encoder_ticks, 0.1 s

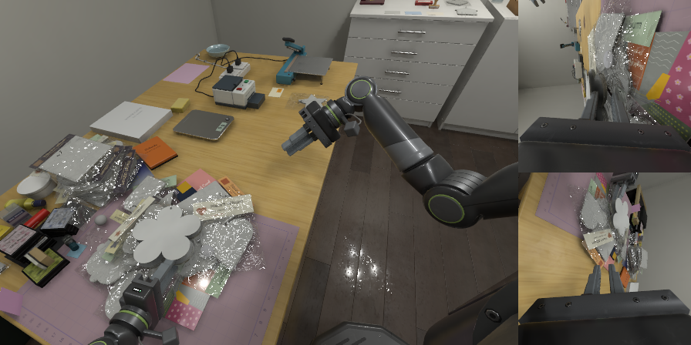R joints 30 -7 85 48 -90 35, 569 33 937, 13 82 -56, 18 54 82, 14. L joints -12 40 82 123 -42 -10, 457 399 806, 77 -55 -33, -23 25 -94, 23. Torso joints 747. Camera 153 265 1352, 65 -22 -73, -39 -92 -6
2391,1972,3020,2589,1021,2448,14,1909,2499,2977,3447,1572,1929,23,747

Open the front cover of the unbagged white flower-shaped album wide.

2391,1972,3019,2589,1021,2448,14,1924,2486,2960,3446,1561,1918,23,747
